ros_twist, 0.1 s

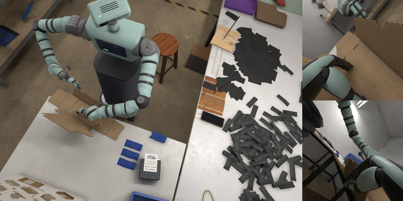R 336 -180 775, 22 63 -74, 25 70 67, 0, tips 13 34 105, 18 46 105, 3 41 105. L 499 -54 764, 0 -1 -100, 11 99 -1, 81, tips 12 9 104, 18 -87 105, 4 -90 105. Base. Camera 819 379 1992, -42 -4 -91, -30 95 10

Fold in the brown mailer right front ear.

right_twist: {linear: {x: 0.000, y: 0.000, z: 0.000}, angular: {x: 0.00, y: 0.00, z: 0.00}}
right_gripper: {position: 0.000}
right_thumb: {thumb_x: 0.000, thumb_y: 0.029, thumb_z: -0.013}
right_index: {index_x: 0.000, index_y: 0.000, index_z: 0.000}
right_middle: {middle_x: 0.005, middle_y: -0.016, middle_z: -0.013}
left_twist: {linear: {x: 0.000, y: 0.000, z: 0.000}, angular: {x: 0.00, y: 0.00, z: 0.00}}
left_gripper: {position: 0.081}
left_thumb: {thumb_x: 0.000, thumb_y: 0.000, thumb_z: 0.000}
left_index: {index_x: 0.000, index_y: 0.000, index_z: 0.000}
left_middle: {middle_x: 0.000, middle_y: 0.000, middle_z: 0.000}
cmd_vel: {linear: {x: 0.000, y: 0.000}, angular: {z: 0.00}}
